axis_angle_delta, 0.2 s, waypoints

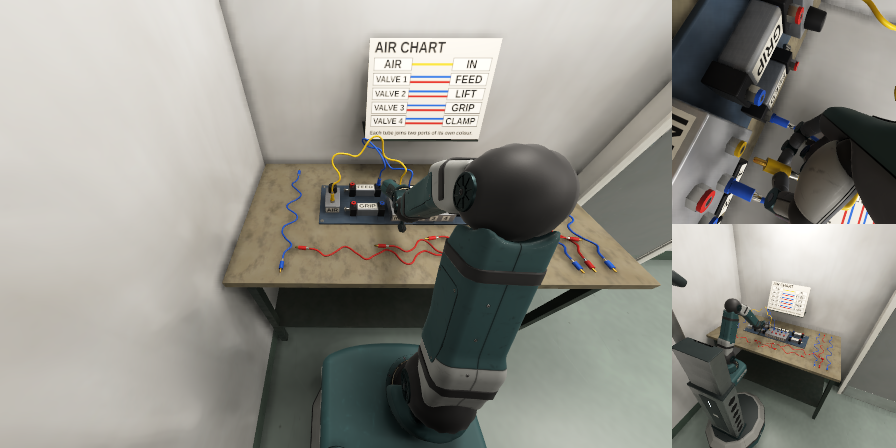R 645 -65 954, 65 -62 -44, 69 72 1, 1, tips 17 35 106, 21 57 107, 6 46 62. Base. Head 0 49. Camera 18 172 1473, 66 0 -75, -1 -100 0

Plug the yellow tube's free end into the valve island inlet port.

position: 0.0 0.0 0.0; gripper: 0.0; thumb: 0.1 0.9 -0.4; index: 0.0 -1.0 -0.6; middle: 0.0 0.0 0.0
base: 0.0 0.0 0.0
head: -0.1 0.0
